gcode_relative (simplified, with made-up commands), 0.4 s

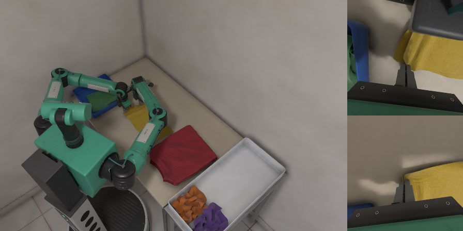R 671 132 18, 0 1 -100, -31 -95 -1, 2. L 552 174 35, -1 0 -100, -31 -95 0, 2. Base. Camera -299 -758 1543, 52 33 -79, 54 -84 0

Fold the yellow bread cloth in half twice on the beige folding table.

T1 G91 G1 X0.6 Y-0.2 Z-1.1 A0.0 B0.0 C0.0 S0.0
T2 G91 G1 X1.4 Y2.3 Z-7.1 A0.0 B0.0 C0.0 S0.0
